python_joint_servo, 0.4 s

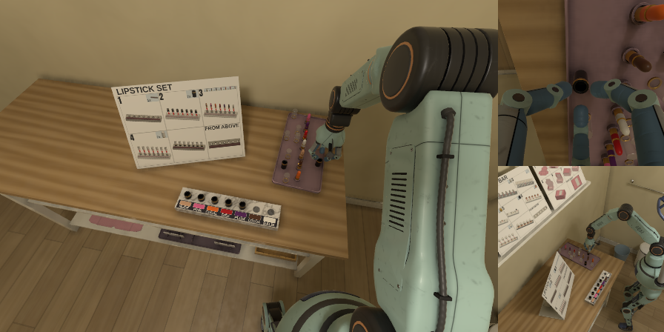R joints 9 44 92 1 39 -54, 531 -85 70, 0 0 -100, 72 70 0, 24, tips 0 -20 146, 18 10 146, -17 10 146. Torso joints 305. Base. Head -3 56. Camera 41 207 746, 56 -3 -83, -5 -100 0
arm.servo_j([0.153, 0.764, 1.610, 0.022, 0.673, -0.938])
arm.gripper.move(0.024)
arm.move_thumb(0.000, -0.020, 0.146)
arm.move_index(0.018, 0.010, 0.146)
arm.move_middle(-0.017, 0.010, 0.146)
torso.move(0.305)
base.move(0.000, 0.000, 0.000)
head.move(-0.049, 0.977)

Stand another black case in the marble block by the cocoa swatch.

arm.servo_j([0.150, 0.812, 1.603, 0.023, 0.631, -0.936])
arm.move_thumb(0.000, -0.019, 0.146)
arm.move_index(0.017, 0.010, 0.146)
